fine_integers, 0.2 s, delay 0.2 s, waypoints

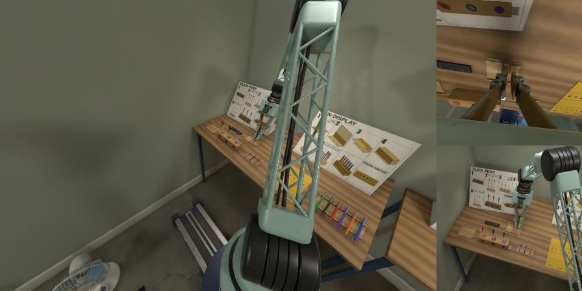R 491 -562 53, -1 38 -93, -100 -3 0, 10. Camera 45 158 684, 58 -47 -67, -63 -78 0
49108,-56175,5257,-20367,19831,3987,1001

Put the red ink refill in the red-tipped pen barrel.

49106,-56175,3457,-20417,19890,3909,1000
